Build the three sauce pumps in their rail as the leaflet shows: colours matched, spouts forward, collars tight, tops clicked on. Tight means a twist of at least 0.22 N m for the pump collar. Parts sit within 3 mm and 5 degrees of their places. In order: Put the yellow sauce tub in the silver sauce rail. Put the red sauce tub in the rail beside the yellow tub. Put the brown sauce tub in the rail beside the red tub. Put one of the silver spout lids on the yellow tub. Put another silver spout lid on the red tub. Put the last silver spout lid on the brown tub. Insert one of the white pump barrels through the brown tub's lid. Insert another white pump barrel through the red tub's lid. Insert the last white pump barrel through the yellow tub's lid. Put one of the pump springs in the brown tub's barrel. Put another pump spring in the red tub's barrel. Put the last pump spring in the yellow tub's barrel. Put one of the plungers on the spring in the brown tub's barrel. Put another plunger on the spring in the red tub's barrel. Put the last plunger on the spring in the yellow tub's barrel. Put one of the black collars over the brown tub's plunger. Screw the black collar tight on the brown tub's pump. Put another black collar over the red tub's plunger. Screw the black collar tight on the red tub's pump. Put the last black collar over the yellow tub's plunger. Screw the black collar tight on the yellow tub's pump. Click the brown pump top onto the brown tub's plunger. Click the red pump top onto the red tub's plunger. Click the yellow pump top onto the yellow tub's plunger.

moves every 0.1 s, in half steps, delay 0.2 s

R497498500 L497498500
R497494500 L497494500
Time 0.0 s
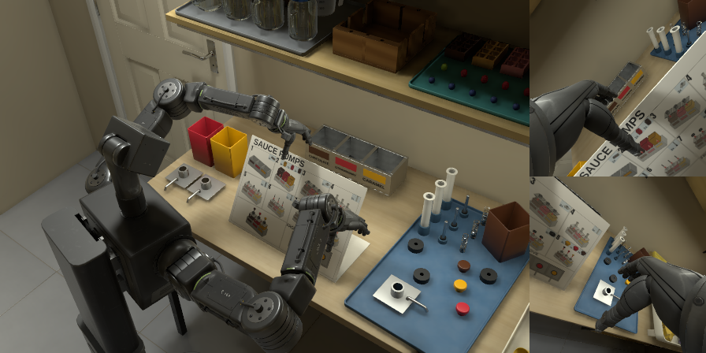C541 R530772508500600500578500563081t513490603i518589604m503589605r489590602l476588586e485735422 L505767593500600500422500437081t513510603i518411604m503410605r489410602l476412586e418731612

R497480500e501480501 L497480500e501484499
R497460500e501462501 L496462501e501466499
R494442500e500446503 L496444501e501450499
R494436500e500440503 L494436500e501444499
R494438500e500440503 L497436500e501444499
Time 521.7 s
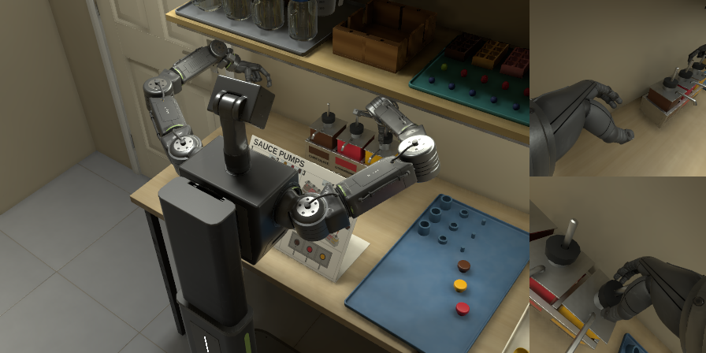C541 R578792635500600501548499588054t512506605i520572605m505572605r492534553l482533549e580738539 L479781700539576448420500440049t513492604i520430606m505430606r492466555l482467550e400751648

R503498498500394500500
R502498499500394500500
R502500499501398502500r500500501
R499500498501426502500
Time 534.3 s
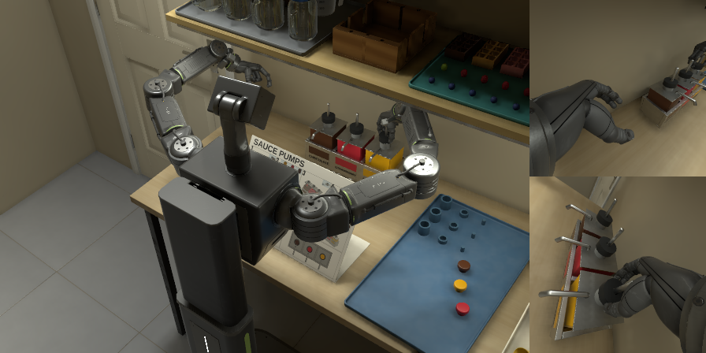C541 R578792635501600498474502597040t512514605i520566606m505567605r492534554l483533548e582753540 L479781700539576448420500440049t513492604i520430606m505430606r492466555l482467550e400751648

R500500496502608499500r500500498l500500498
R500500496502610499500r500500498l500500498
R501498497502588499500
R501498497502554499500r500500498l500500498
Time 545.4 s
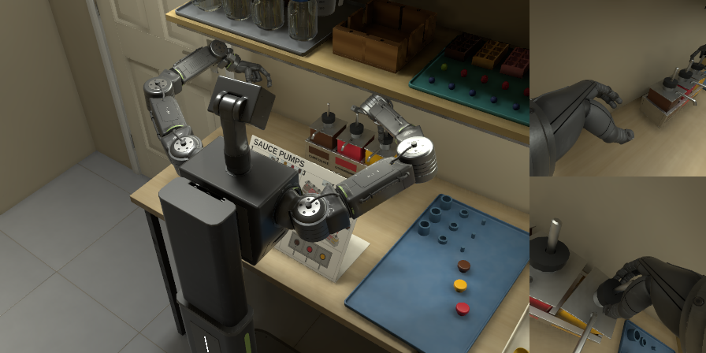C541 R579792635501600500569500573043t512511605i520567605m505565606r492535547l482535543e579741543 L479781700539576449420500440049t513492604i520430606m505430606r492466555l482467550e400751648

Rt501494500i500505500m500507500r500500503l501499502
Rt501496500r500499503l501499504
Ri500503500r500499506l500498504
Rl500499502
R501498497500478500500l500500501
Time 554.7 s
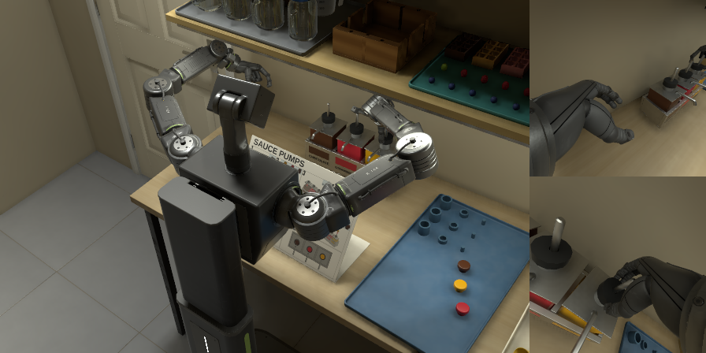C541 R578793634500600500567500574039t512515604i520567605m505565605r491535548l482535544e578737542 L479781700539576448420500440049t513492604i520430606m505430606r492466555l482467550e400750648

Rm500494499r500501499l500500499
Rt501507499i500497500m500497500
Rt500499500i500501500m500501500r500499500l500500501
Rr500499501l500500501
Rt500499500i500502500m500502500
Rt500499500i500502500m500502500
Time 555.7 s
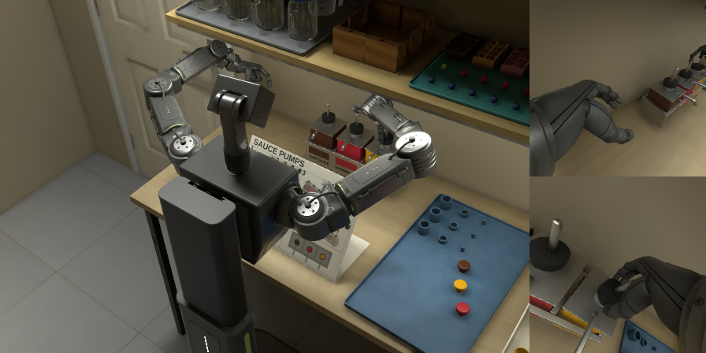C541 R578793635500600500568500573047t512510604i520571605m505569605r492535548l481535544e578737543 L479781700539576449420500440049t513492604i520430606m505430606r492466555l482467550e400750648

Rr500501504l501498503
R501500497500478500500r500501503
R501500497500442500500r500500503
R501500497500410500500r500499502l500500501
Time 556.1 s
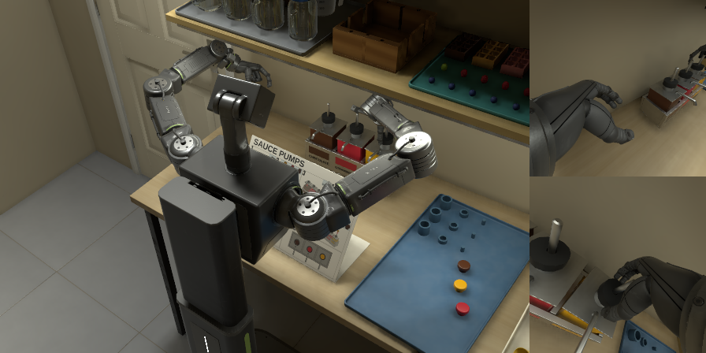C541 R578793635500600500568500574054t513506604i520572605m505572605r492534552l482532547e578737543 L479781700539576449420500440049t513492604i520430606m505430606r492466555l482467550e400750648

R502498496502392499500
R504498495503386501500r500500501l500500501
R505498497503386501500
R503498498503386501500
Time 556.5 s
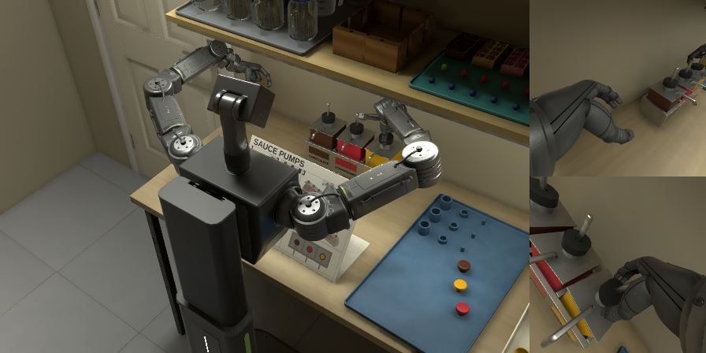C541 R578793634500600498524501597054t512506604i520572605m505572605r492534555l482532549e581741538 L479781700539577449420500440049t513492604i520430606m505430606r492466555l482467550e400750648

R502500499501386502500l500501501
R500498500504408502500
R499498498504442502500
hold
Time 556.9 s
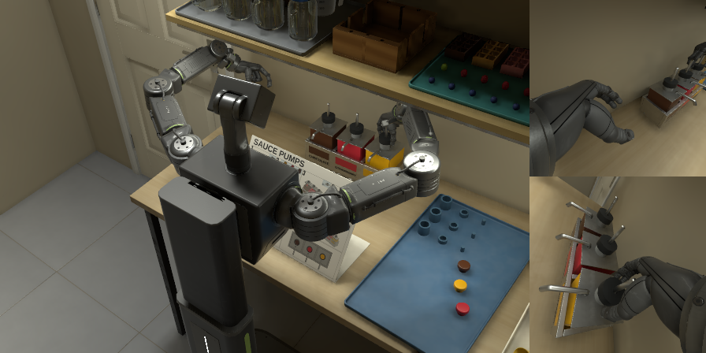C541 R579793635501600499460502592054t512506604i520572605m505572605r492534555l482532550e582750540 L479781700539577449420500440049t513492604i520430606m505430606r492466555l482467550e400750648

hold
hold
hold
Rt500504500i500496500m500497500
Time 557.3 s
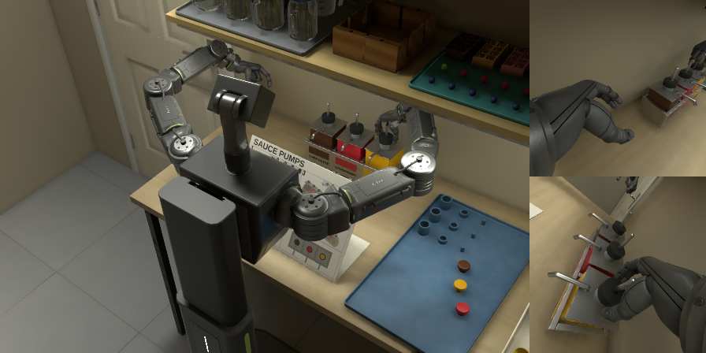C541 R579793635500600500445500583054t512506604i520572605m505572605r492534555l482533550e580753543 L479781700539577449420500440049t513492604i520430606m505430606r492466555l482467550e400750648

Rt500505500i500494500m500495500
Rt500505500
Rt500505500i500495500m500495500
Rt500504500i499500500m500495500
Rt500504500i500501500m501495500
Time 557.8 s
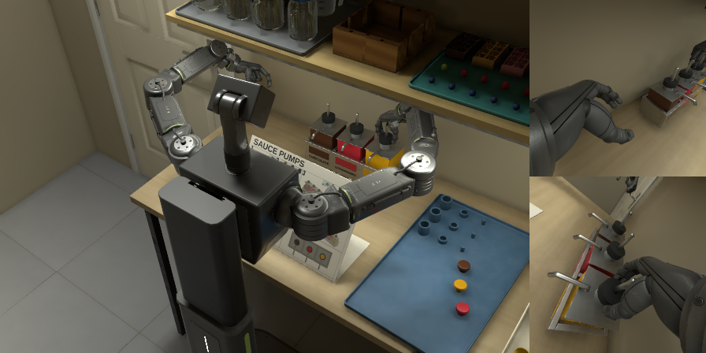C541 R579793635500600500445500583045t513510604i520568605m505568605r492534555l482533550e580753544 L479781700539576448420500440049t513492604i520430606m505430606r492466555l482467550e400750648

Rt500503500i500498500m500499500
R500500496t501509499i500494500m500496499r500500498l500500498
Rt501514498i499492499m500493498
Rt501514498i499492499m500492498r500500497l501500498
R500500496500508500500t501515497i499491499m500491498l501500498e500492500
R500500496500540500500r500500498e508480479
R498500497500576500500r500500498l500500498e513464462
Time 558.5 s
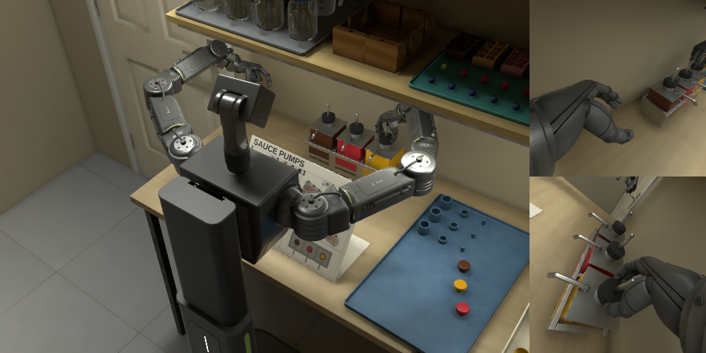C541 R579793635500600500445500583040t513514604i520566605m505566605r492534553l482533548e580753543 L479781700539576449420500440049t513492604i520430606m505430606r492466555l482467550e400750648

R498500497500602500500r500500498l500500498e510450462
R495500496500610500500
R496500498503612501500r500500498l500500498
R496500498503614501500
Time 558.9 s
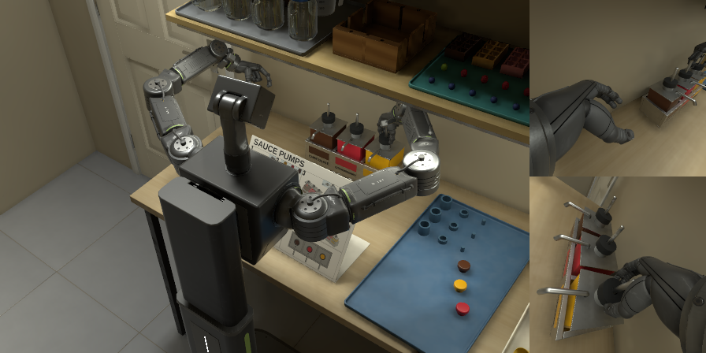C541 R579793635501600499477501597039t512514604i520566605m505565605r492534551l482533546e582748538 L479781700539576448420500440049t513492604i520430606m505430606r492466555l482467550e400751648

R499500498502616499500
R499500498502608499500t504516498r500501499l500501499e470462548
R499500498501576497500
R499500498501540497500
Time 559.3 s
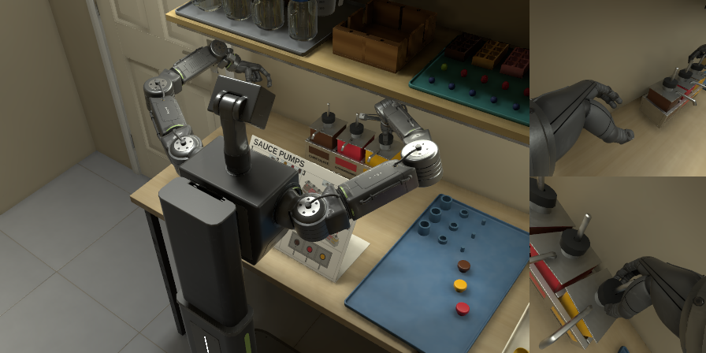C541 R578793634499600499541501591039t511514604i520565605m505565605r492534549l482533544e580739539 L479781700539577449420500440049t513492604i520430606m505430606r492466555l482467550e400751648

hold
Rt505516497m500493498r499501499l500501499
hold
Ri499493499
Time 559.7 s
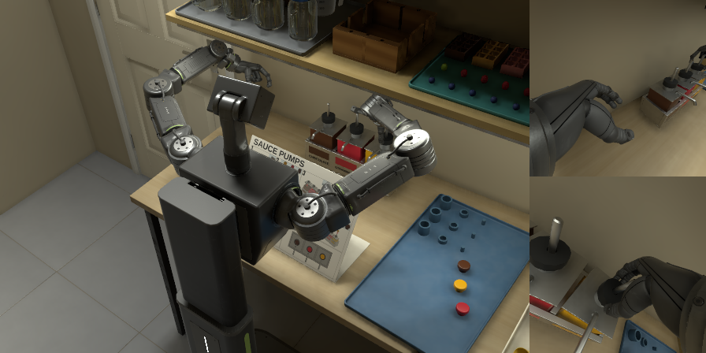C541 R578793634500600500569500573039t511513604i520565605m505565605r492535548l482534543e577735543 L479781700539576449420500440049t513492604i520430606m505430606r492466555l482467550e400751648

Rt502507499i500497499m500497499
Rt499500500i501500500m500501500r501499501l500499501
Rt499499500i500501500
Rt500499500i500502500m500502500
Rt500498500i499502500m500502500
R501498497t500497500i500503500m500503500
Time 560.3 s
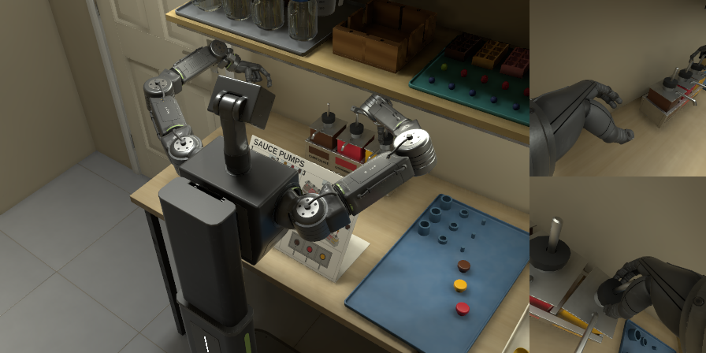C541 R578793635500600500569500573042t511511604i520567605m505566605r492534548l482534543e577735543 L479781700539577449420500440049t513492604i520430606m505430606r492466555l482467550e400751648

Rt501494500i500505500m500506500r500500503l501499502
Rt501496500l501499504
Rm501503500r500499503
Rr500499503
R501500497500476500500l500500501
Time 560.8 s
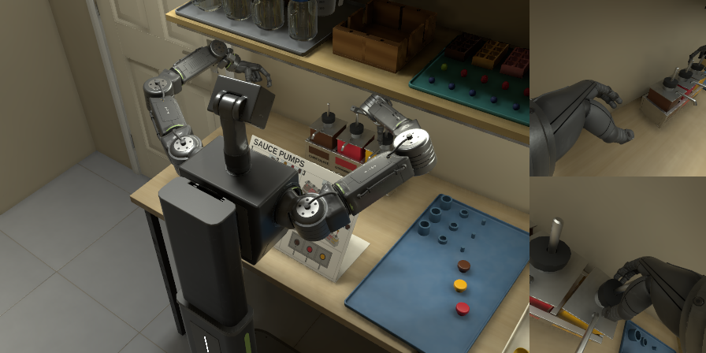C541 R578793635500600500569500573053t512506604i520572605m505572605r492534550l482533545e577735543 L479781700539576449420500440049t513492604i520430606m505430606r492466555l482467550e400751648

R501500497500440500500l500500501
R501498497501408502500r499500502l500500501
R502498496501392502500l500500502
R502498496501386502500
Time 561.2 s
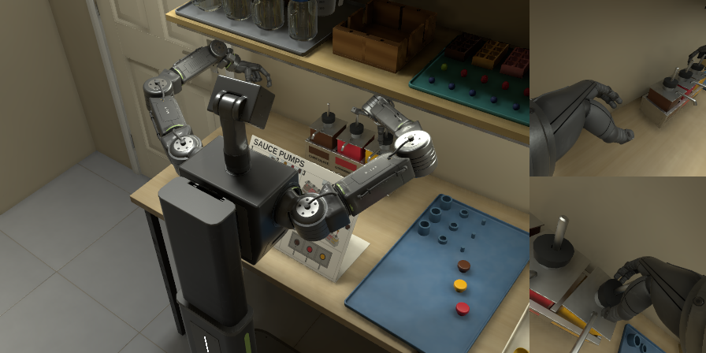C541 R578793635500600499559500581054t512506604i520572605m506572605r492533553l482533548e578736542 L479781700539576448420500440049t513492604i520430606m505430606r492466555l482467550e400751648

R503498498503386501500r500501501
R502498499503384501500
R502498499504384502500e489554544
R499498498504406502500
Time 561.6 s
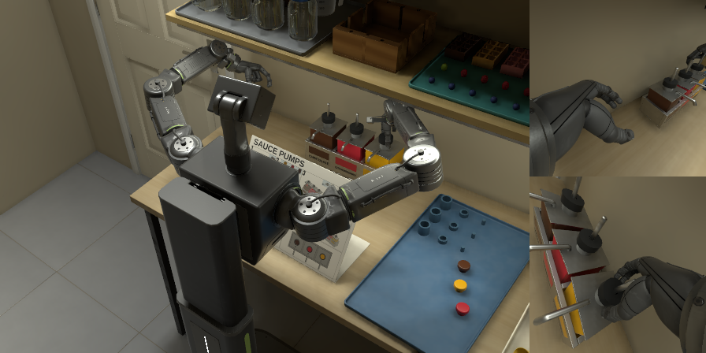C541 R579793635501600498500502600054t512506604i520572605m506572605r491533555l482533550e582744537 L479781700539577449420500440049t513492604i520430606m505430606r492466555l482467550e400751648

R498498497504442502500
R498498497
hold
hold
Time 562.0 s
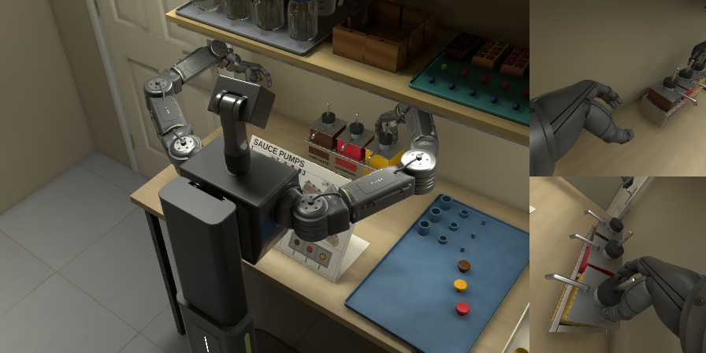C541 R579793635500600500447500585054t512506604i520572605m506572605r492534555l482533550e580751543 L479781700539577449420500440049t513492604i520430606m505430606r492466555l482467550e400751648

hold
Rt501504500i500496500m500497500
Rt501505500i500494500m500495500
Rt500505500m500495500
Rt500505500i500495500m500495500
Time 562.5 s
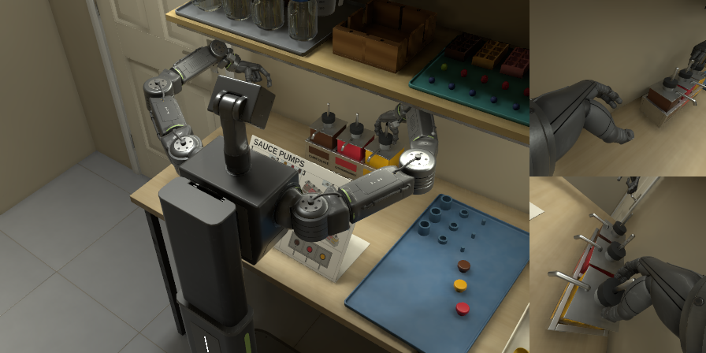C541 R579793635500600500444500583053t512507604i520572605m506572605r492534555l482533550e580752544 L479781700539577449420500440049t513492604i520430606m505430606r492466555l482467550e400751648

Rt500504500i500499500m500495500
Rt500504500m500498500
Ri500498500
Rt501510499i499494500m500496499r500500498l500500498
Rt501515498i499492499m500493498
Ri499492499r500500497l501500498
R500500496500508500500t501515497i499491498m499491498l501500498
